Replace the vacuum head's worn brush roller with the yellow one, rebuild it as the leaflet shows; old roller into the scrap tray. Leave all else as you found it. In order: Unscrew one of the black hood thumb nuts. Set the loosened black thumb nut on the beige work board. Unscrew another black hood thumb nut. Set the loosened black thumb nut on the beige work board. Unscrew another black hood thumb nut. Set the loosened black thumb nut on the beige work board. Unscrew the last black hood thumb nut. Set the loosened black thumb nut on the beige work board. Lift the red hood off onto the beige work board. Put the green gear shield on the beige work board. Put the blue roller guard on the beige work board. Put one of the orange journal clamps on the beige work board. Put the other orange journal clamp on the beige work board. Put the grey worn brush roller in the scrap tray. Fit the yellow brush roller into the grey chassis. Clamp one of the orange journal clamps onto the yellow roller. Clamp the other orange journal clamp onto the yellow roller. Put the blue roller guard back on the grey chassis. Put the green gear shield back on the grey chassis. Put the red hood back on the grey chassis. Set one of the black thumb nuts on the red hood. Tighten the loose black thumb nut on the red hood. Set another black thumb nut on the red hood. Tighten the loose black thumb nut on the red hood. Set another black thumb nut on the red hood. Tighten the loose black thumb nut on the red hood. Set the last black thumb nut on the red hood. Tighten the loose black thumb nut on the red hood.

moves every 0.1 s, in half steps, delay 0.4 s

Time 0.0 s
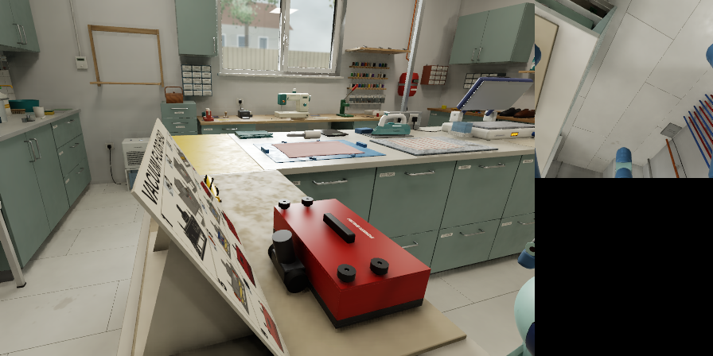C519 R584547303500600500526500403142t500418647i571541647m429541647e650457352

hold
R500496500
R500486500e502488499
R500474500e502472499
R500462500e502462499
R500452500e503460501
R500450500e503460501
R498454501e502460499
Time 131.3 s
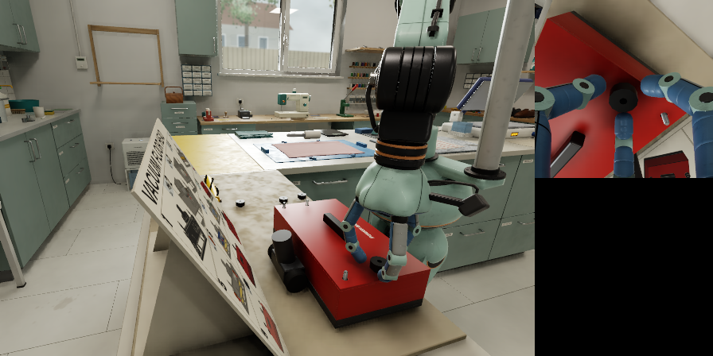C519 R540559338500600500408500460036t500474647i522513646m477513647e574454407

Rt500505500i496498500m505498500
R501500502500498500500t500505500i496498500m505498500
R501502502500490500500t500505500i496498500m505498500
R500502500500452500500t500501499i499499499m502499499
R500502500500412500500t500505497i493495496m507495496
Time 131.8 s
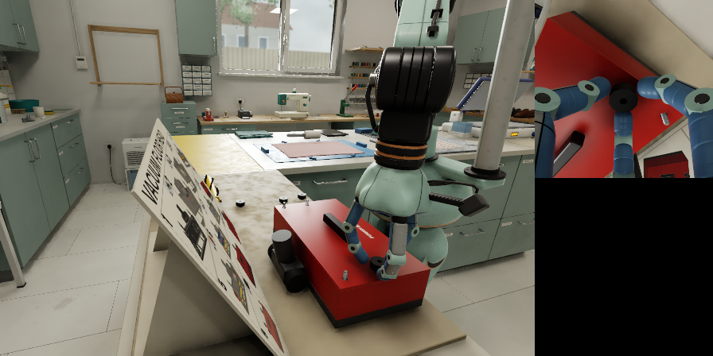C519 R540559338500600500409500459027t500479647i518511646m481510647e574454407

R500502500500392500500t500510494i487491492m514492492
R500500500500390500500t500513494i484489491m517491490
R500500500500390500500m516491491
R500498500500390500500i486490492
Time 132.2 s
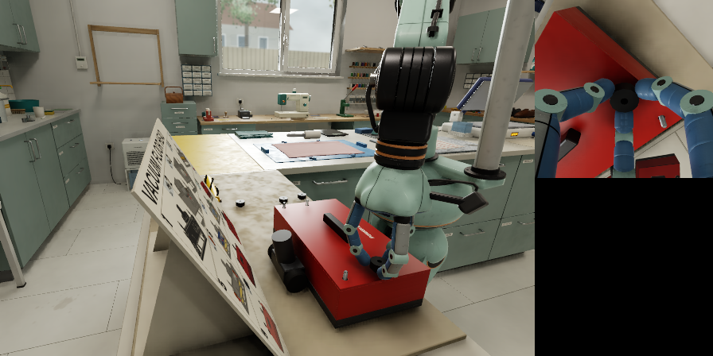C519 R540559339500600500422500438022t500482647i516510647m483509647e574454407

R500498500500388500500
R500500500500390500500i486489492
R500498500501390502500
R500498500501388502500
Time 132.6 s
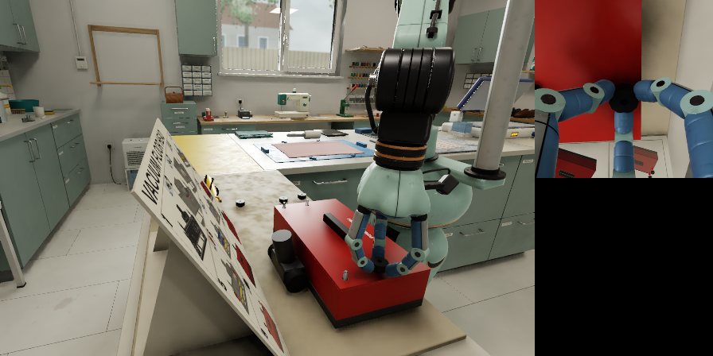C519 R540559339500600500503500400020t500483646i515510646m485509646e574454407

R500498500500390500500
R498498501500388500500
R498500501500390500500
R500500500500388500500
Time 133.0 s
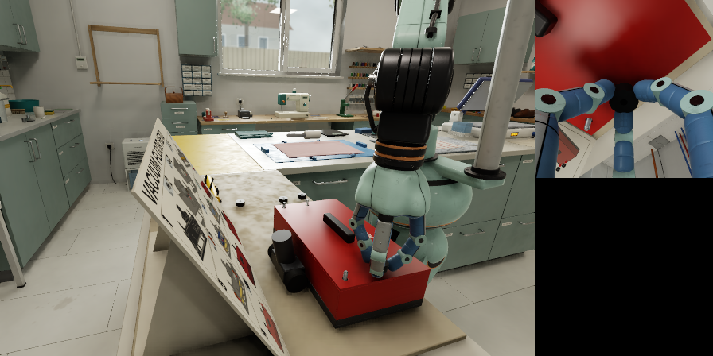C519 R540559339500600500575500434019t500482646i515509646m485509646e574454407

R500500500500388500500
R500498500500398500500
R500496500500436500500
R498490501
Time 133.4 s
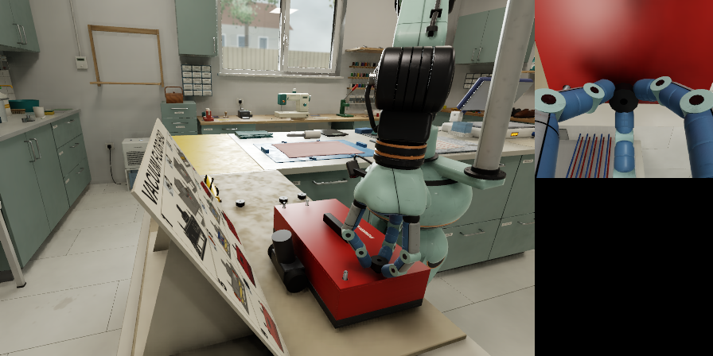C519 R540559339500600500600500501019t500482646i515509646m485509646e574454407

R498480501
R498468501
R500460500
R502464499
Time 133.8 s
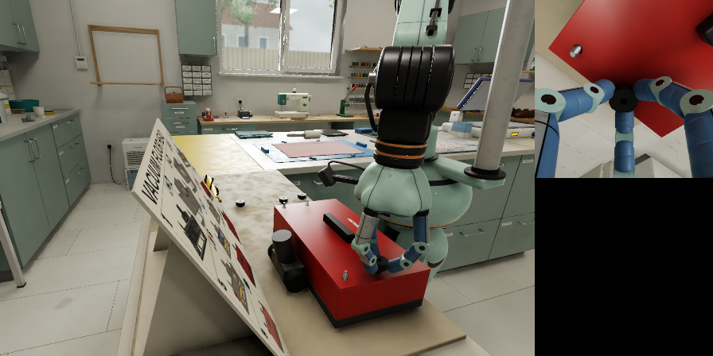C519 R540558339500600500582500557019t500482646i515509646m485509646e574454407

R502478499
R500492500
Ri486490492m514490492
hold
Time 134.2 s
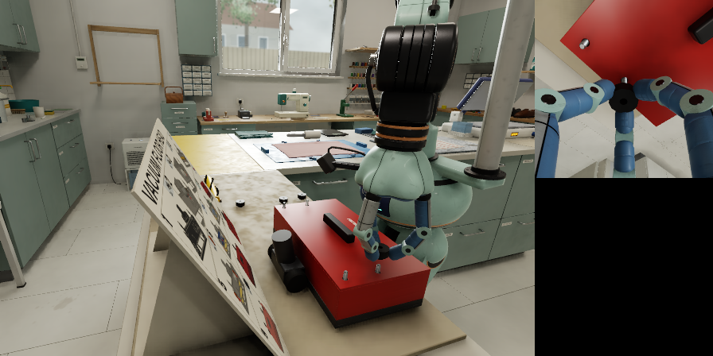C519 R540551339500600500582500557019t500482646i516509646m485509646e575451409

R497500508500506500500
R481494546500540500500
R462488587500578500500
R451488609500594500500
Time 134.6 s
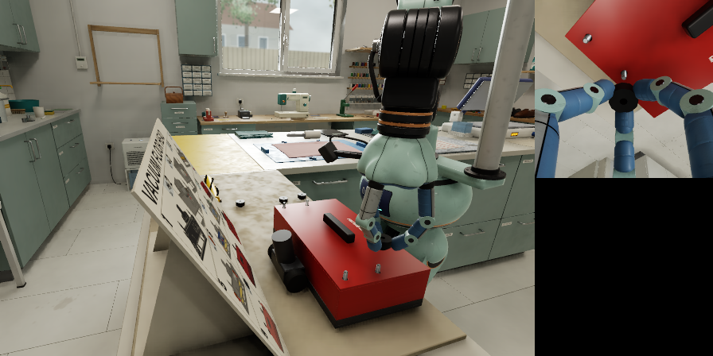C519 R540550339500600500583500556019t500482646i516509646m485509646e575450410

R449494612500598500500
R449500614502600499500
R453504612502598499500
R453510612503598501500
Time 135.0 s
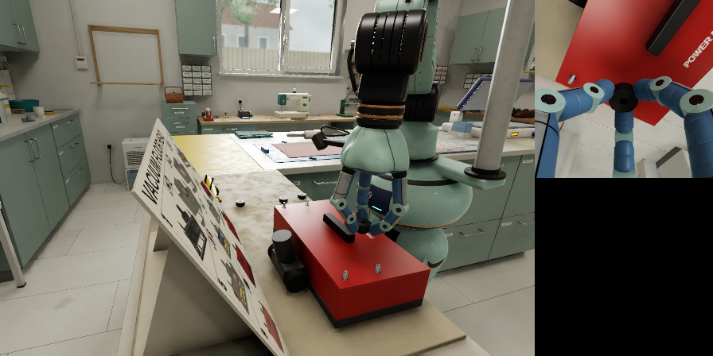C519 R532548357500600499600500503019t500482646i516509646m485509646e573443419

R452518610503598501500
R455522607502596499500
R455522607500598500500
R455524607500596500500t500513494m513490493
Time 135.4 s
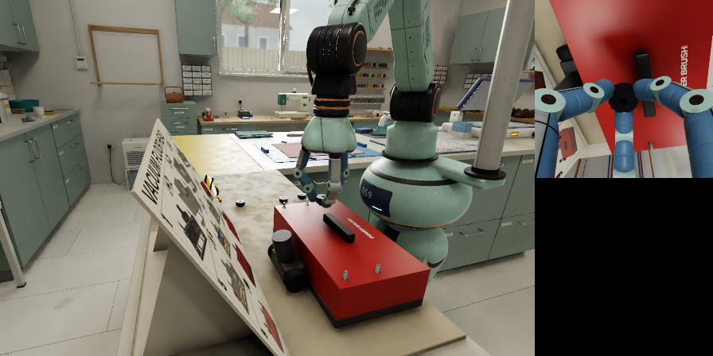C519 R523549379500600499581500442019t500482646i516509646m485509646e570436432

R453530608502598499500
R454536605502598499500
R454542603503598501500
R455548603503598501500
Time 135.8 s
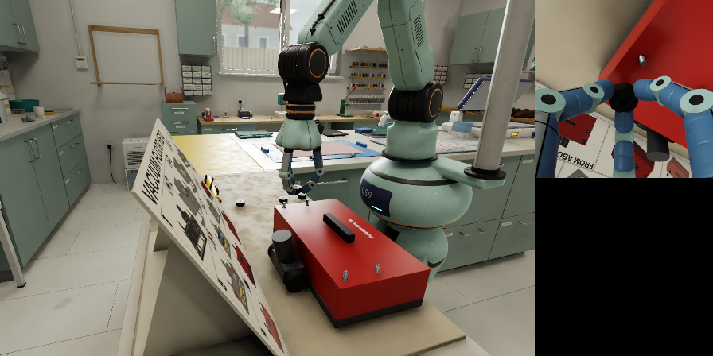C519 R512555405500600499513499401019t500482646i515509646m485509646e566434442

R457554597503596501500
R464564588500598500500
R471570574500592500500
R484554542501554502500
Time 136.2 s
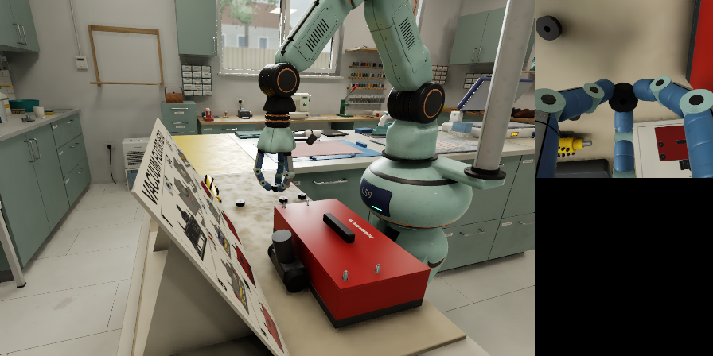C519 R503563425500600500450500413019t500482646i515509646m485509646e558437449

R494536516501520502500
R500520500
R502514499i487489492m513489492
R500506500
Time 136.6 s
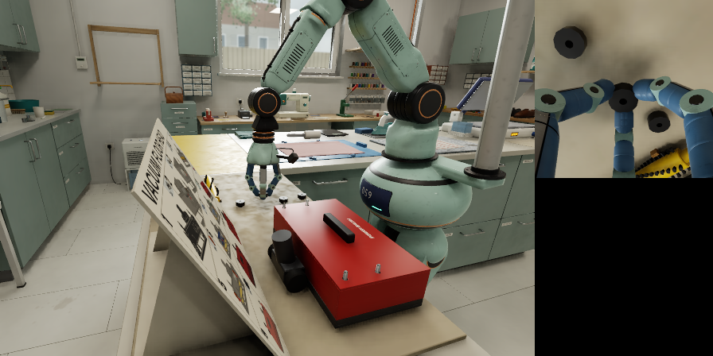C519 R496577440500600499409500458019t500482646i515509646m485509646e548444454

hold
hold
Rt500507497i493495496m506494496
Rt500501500i499500500m500500501
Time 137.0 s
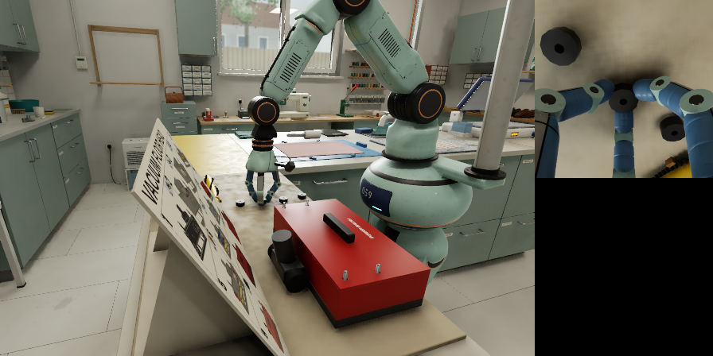C519 R497579440500600499409500458019t500482646i516508646m485509646e546446453

Rt500498500i502501500m498501500
Rt500496500i503502500m497502500
Rt500491500i508504500m492504500
Rt500492500i508504500m492504500
Rt500493500i505503500m492504500
hold
Rt500499500m499501500
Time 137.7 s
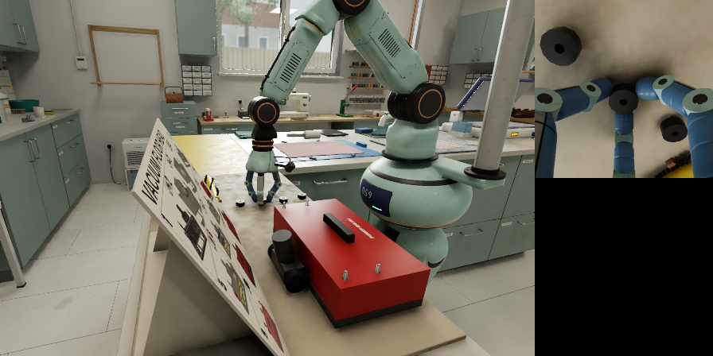C519 R497579440500600500409500458028t500477646i519511646m482511646e546446453

Rt500501500
R500488500
R500468500
R510448483500488500500
R528434449500466500500
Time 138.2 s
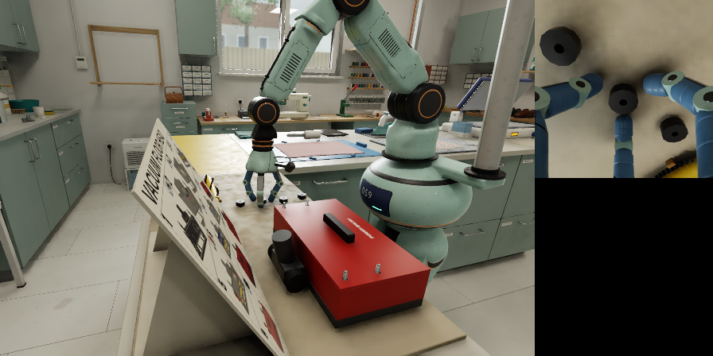C519 R497579440500600500409500458042t500471646i524514646m475514646e546446453

R542432421502450499500
R550434404502444499500
R551442401500446500500
R551450401499446498500
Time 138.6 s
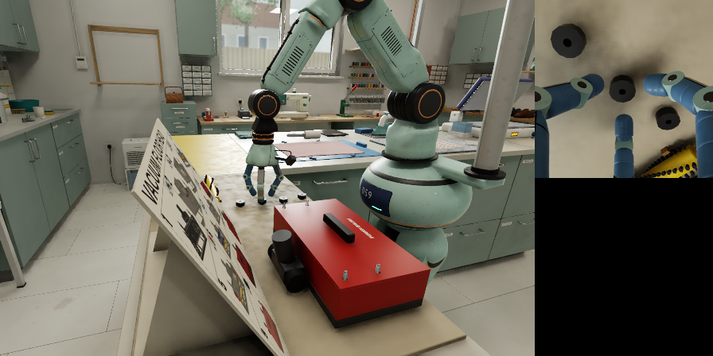C519 R499569435500600499414499448041t500472646i524514646m475514646e553440453

R552456399499446498500
R554462393499444498500
R553470392499446498500
R553476392499446498500
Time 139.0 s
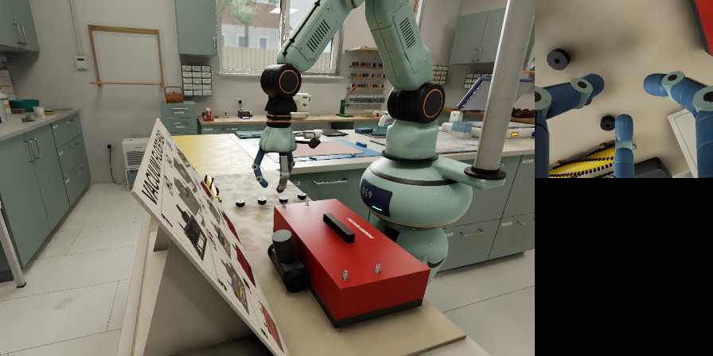C519 R509558417499600500438500421041t500472646i524514646m475514646e564434446

R553484392499446498500
R551498392497446499500
R544508406497446499500
R531510436498446501500
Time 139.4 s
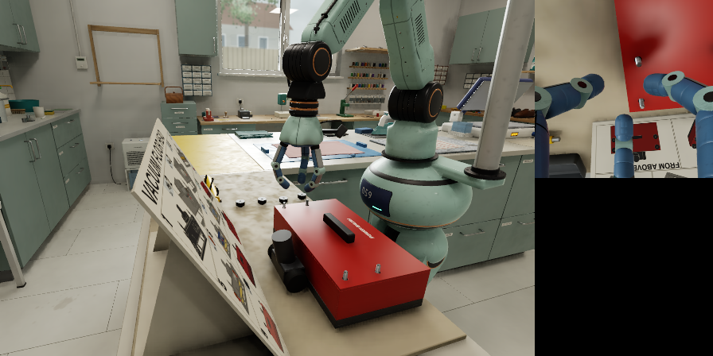C519 R522549391500600501480501402041t500472646i524514646m475514646e571433438

R517510464500458500500
R508506483
R504504494499496498500
hold
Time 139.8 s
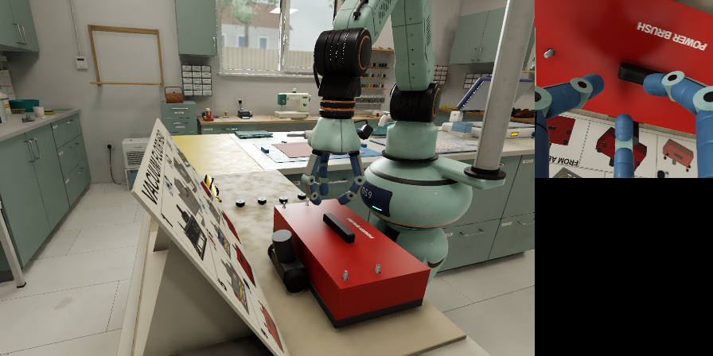C519 R531550372499600500521500402041t500472646i524514646m476514646e573436429

R500500500
hold
hold
Rt500489501
